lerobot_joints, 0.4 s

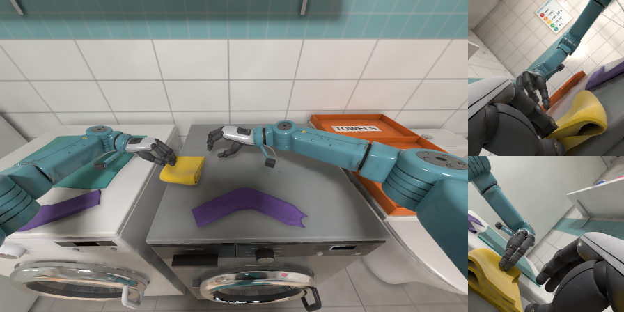R joints 95 24 -91 73 -16 30 95, 619 60 71, 13 66 -74, 14 73 67, 27, tips 15 26 124, 21 67 126, 4 67 125. L joints 87 40 -77 44 -22 87 82, 601 217 34, -2 -65 -76, 3 76 -65, 5, tips 15 -33 125, 22 -52 126, 7 -53 127. Torso joints 183. Base. Head 0 40. Camera 209 0 394, 76 0 -65, 0 -100 0
{"right_j1.pos": 95.3, "right_j2.pos": 24.0, "right_j3.pos": -91.1, "right_j4.pos": 72.6, "right_j5.pos": -16.3, "right_j6.pos": 29.8, "right_j7.pos": 95.1, "right_grip.pos": 28, "right_thumb_x.pos": 15.1, "right_thumb_y.pos": 25.8, "right_thumb_z.pos": 124.2, "right_index_x.pos": 20.8, "right_index_y.pos": 67.2, "right_index_z.pos": 125.7, "right_middle_x.pos": 4.2, "right_middle_y.pos": 67.4, "right_middle_z.pos": 125.1, "left_j1.pos": 86.9, "left_j2.pos": 39.7, "left_j3.pos": -77.4, "left_j4.pos": 44.1, "left_j5.pos": -22.4, "left_j6.pos": 86.8, "left_j7.pos": 81.8, "left_grip.pos": 5, "left_thumb_x.pos": 15.4, "left_thumb_y.pos": -32.5, "left_thumb_z.pos": 125.4, "left_index_x.pos": 21.7, "left_index_y.pos": -52.0, "left_index_z.pos": 126.2, "left_middle_x.pos": 7.4, "left_middle_y.pos": -52.7, "left_middle_z.pos": 126.7, "t1.pos": 182.5, "forward.pos": 0.0, "left.pos": 0.0, "turn_left.pos": 0.0, "pan.pos": 0.0, "tilt.pos": 40.2}

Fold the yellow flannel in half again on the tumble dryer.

{"right_j1.pos": 93.8, "right_j2.pos": 25.2, "right_j3.pos": -90.1, "right_j4.pos": 76.1, "right_j5.pos": -16.2, "right_j6.pos": 27.9, "right_j7.pos": 93.9, "right_grip.pos": 28, "right_thumb_x.pos": 15.1, "right_thumb_y.pos": 25.9, "right_thumb_z.pos": 124.2, "right_index_x.pos": 20.9, "right_index_y.pos": 67.8, "right_index_z.pos": 125.6, "right_middle_x.pos": 4.2, "right_middle_y.pos": 67.6, "right_middle_z.pos": 125.2, "left_j1.pos": 86.9, "left_j2.pos": 39.7, "left_j3.pos": -77.3, "left_j4.pos": 44.2, "left_j5.pos": -22.4, "left_j6.pos": 86.8, "left_j7.pos": 81.7, "left_grip.pos": 0, "left_thumb_x.pos": 19.6, "left_thumb_y.pos": -70.8, "left_thumb_z.pos": 107.7, "left_index_x.pos": 18.2, "left_index_y.pos": -26.7, "left_index_z.pos": 113.3, "left_middle_x.pos": 4.7, "left_middle_y.pos": -38.4, "left_middle_z.pos": 118.6, "t1.pos": 182.5, "forward.pos": 0.0, "left.pos": -0.1, "turn_left.pos": 0.0, "pan.pos": 0.1, "tilt.pos": 40.1}
